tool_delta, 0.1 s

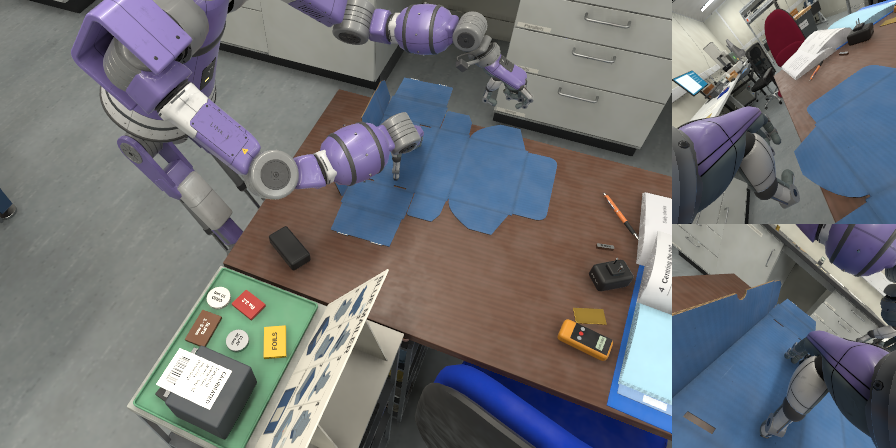R 120 1016 952, 2 100 2, 32 -3 95, 96, tips 15 -10 123, 21 105 124, 4 106 126, -13 107 121. L 388 968 1073, 9 99 -4, -92 10 37, 28, tips 16 -17 107, 16 -76 108, 6 -43 75, -10 -41 66. Base. Camera 1771, -3 80 60, 100 4 0

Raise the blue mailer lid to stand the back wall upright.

R501498507501501500490t501503501i500500500m500496500r500500500 L499491505501499499500t499500500i500500500m500500500r500500500 B500500500
